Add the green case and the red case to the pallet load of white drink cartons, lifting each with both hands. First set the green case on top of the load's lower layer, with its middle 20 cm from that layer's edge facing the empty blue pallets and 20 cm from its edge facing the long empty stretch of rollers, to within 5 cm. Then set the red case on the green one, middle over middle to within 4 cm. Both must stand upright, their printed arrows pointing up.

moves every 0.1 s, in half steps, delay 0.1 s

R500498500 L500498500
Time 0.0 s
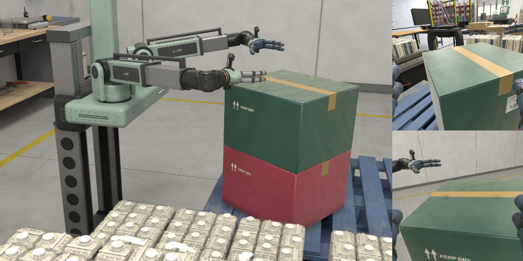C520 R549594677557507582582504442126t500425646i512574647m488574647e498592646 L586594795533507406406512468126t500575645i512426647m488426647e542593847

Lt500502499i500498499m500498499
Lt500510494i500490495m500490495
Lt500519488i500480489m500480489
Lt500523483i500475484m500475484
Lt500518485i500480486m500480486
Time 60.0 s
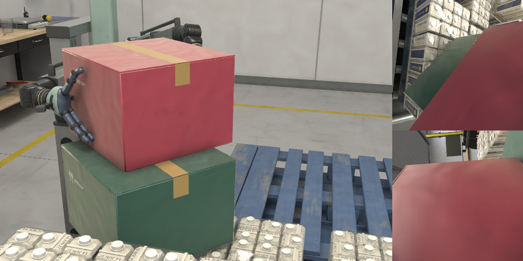C520 R429593567585498448501600499126t500398626i512602629m488604627e383594624 L510604644516572432489433426126t500599628i512399630m488399629e490566708

R505496503503498495500m500495503 L495520509506506500500t500516483
R495496497503498497500 L506504516504506499500
R488496493502498499500 L517496521502504501500
R489494493 L520494518t500511488
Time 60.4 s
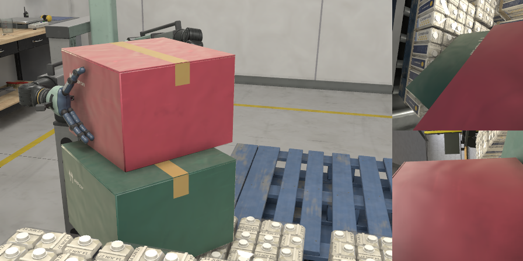C520 R428593567586499449500600498126t500398626i512602629m488598632e382594622 L510607646513573433491433426126t500604625i512399630m488399629e492568710

R493496496501500498500m500503499 Lt500503497
Rm500505497 L507496506t500499500
Lt500498501
Lt500499500
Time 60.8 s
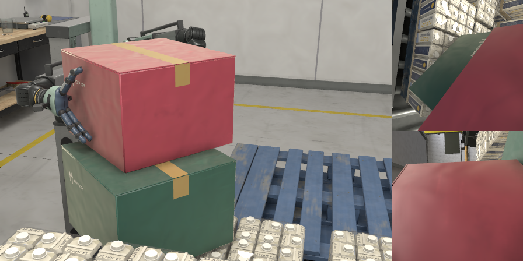C520 R427593566586499449501600499126t500398626i512602629m488601630e381594621 L511606647513573433490433426126t500602626i512399630m488399629e493567711

R501496502m500501499
hold
L501498502
R505496505 L503498503
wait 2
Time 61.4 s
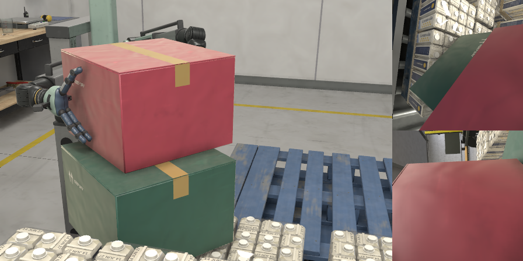C520 R427593566586499449501600499126t500398626i512602629m488602629e382594622 L512606648513573433490433426126t500602626i512399630m488399629e493567711

hold
L501498502
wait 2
R486494521 L486494523
R468490541 L467492545
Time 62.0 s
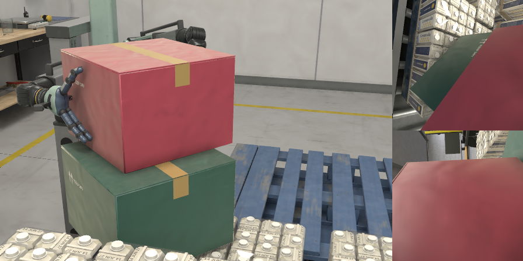C520 R427593567586499449501600499126t500398626i512602629m488602629e381594622 L511606648513573433490433426126t500602626i512399630m488399629e493567712

R449486567 L446488572
R439484583 L436488586
R442486580 L437490582
R453488566500500500500 L448494565
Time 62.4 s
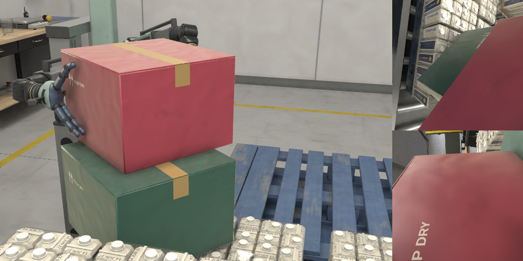C520 R418591579586499449501600499126t500398626i512602629m488602629e374592634 L502605661513573433490433426126t500602626i512399630m488399629e484567724

R481492547501500496500 L457496528505502497500
R508496533505500491500 L464496495510504492500
R523498523506502487500 L467496475513506491500
R532500519508500486500 L473498468513506491500
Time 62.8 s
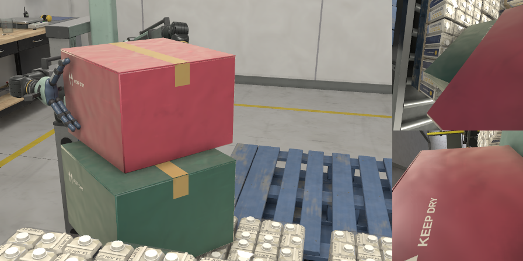C520 R415590584585497447503600498126t500398626i512602629m488602629e373593640 L496604663515574435488436424126t500600627i512399630m488399629e478565726

R535500507 L472502459510508492500
R533502486 L473504445t500504497
R528502456 L475508423t500507496
R525504428 L475510398t500509494
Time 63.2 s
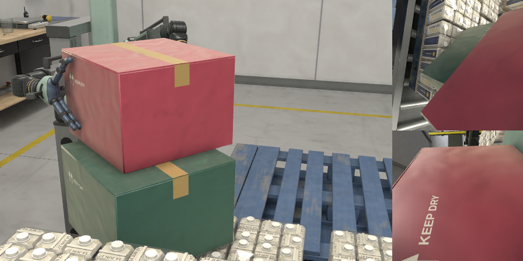C520 R416589583585497448501600497126t500398626i512602629m488606626e373592637 L496603660516573434491434425126t500594631i512399630m488399629e478565722

R524506403m500495504 L475512375t500512492
R527508391m500494505 L473510367t500513490
R529506392m500493506 L473508369t500514489
R531506401m500493506 L473506377t500514488
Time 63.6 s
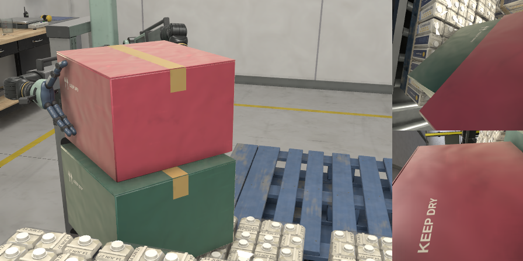C520 R416589567586500448500600499126t500398626i512602629m488606625e372591622 L496604643516574434492435425126t500597630i512399630m488399629e479565706

R529504415m500492506 L473504391t500514487
R529506431m500490507 L474504410t500514486
R521504454505500483500 L480502443511516490500t500514486
R507502475504500485500m500490507 L487502480506514491500t500514486
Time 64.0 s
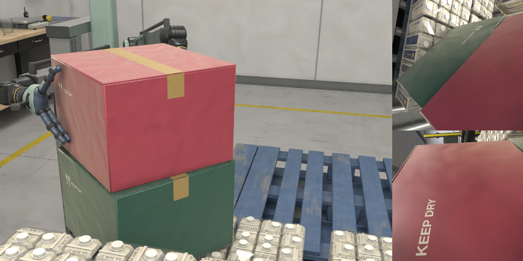C520 R415590555586500448500600500126t500398626i512602629m488604627e371591610 L496604631515575435492435424126t500599628i512399630m488399629e479564694

R479500486500500492500m500491506 L502502517501510496500t500514486
R455498492497500497500m500492505 L519500546494506498500t500514486
R451496497 L520496549494504498500
Rm500504498 L519496536496502499500t500505496
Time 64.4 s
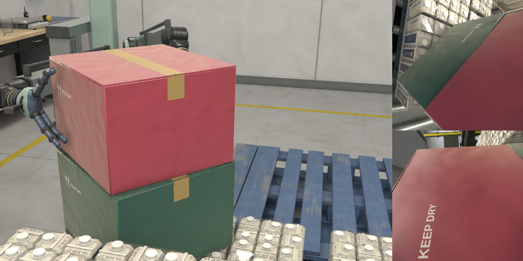C520 R410590553586500449500600499126t500398626i512602629m488595633e366591608 L497605635513573433491433426126t500603625i512399630m488399629e481566700

Rm500507496 Lt500501499
R500498500m500506496 Lt500499501
hold
R502496501500500500500m500501499
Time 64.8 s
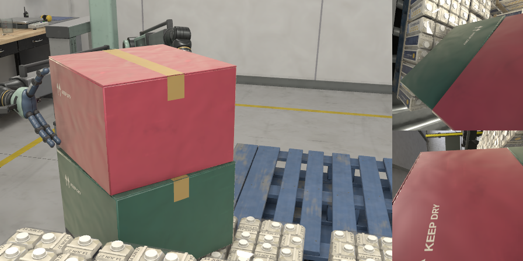C520 R408590553586499449501600499126t500398626i512602629m488602629e365592608 L498604637513573433490433426126t500603625i512399630m488399629e482566702

R501496502 Lt500499500
hold
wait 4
R485498502500506500500 L506498516496498499500
R464498503500512500500 L510498534494496498500
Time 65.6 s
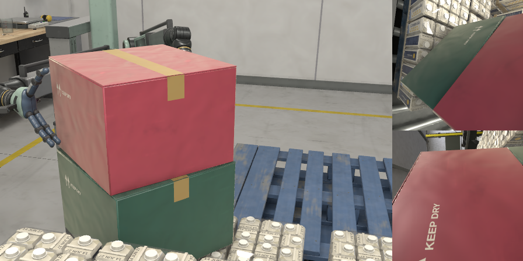C520 R408590553586499448501600499126t500398626i512602629m488602629e365591608 L498604637513572432490433426126t500602626i512399630m488399629e482566702

R439498504500520500500 L517496554488494497500
R422496506500524500500 L519494567486494496500
R415496506500528500500 L518494573485492494500
R419496509500526500500 L515494568487492494500
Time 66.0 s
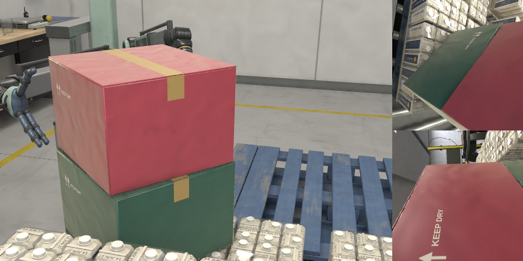C520 R396590553579499438501600499126t500398626i512602629m488602629e358592614 L501604647517567428491428431126t500602626i512399630m488399629e482568714

R433498509500522500500 L512494557489494495500
R450498507500516500500 L511496542492496498500
R472498505500510500500 L507496527494498498500
L505498514
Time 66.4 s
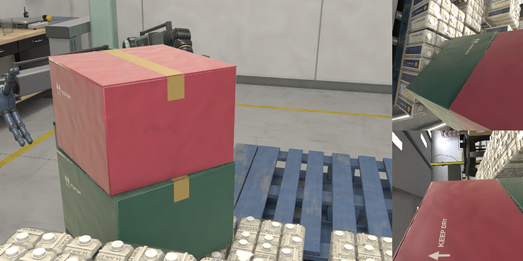C520 R386590554572499430501600499126t500398626i512602629m488602629e354592619 L503603655521563425492425435126t500602626i512399630m488399629e481570723

hold
hold
hold
hold
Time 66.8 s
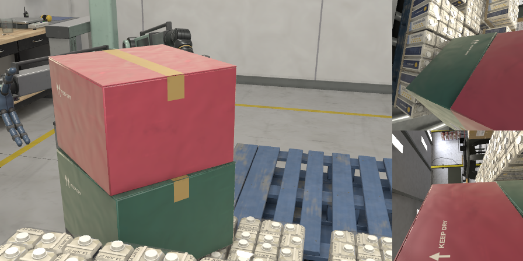C520 R385590554571499430501600499126t500398626i512602629m488602629e353592620 L503603655521562425492424435126t500602626i512399630m488399629e481571724

hold
hold
hold
hold
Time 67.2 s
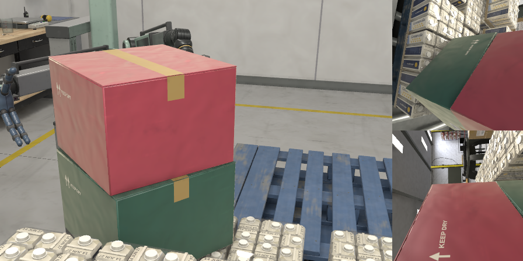C520 R385590554571499430501600499126t500398626i512602629m488602629e354592620 L503603655521562425492425435126t500602626i512399630m488399629e481571724

hold
hold
hold
hold
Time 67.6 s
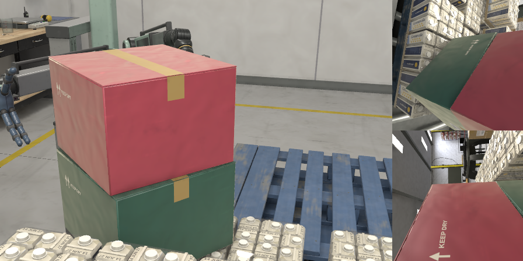C520 R385590554571499430501600499126t500398626i512602629m488602629e354592620 L503603655521562425492425435126t500602626i512399630m488399629e481571724

done
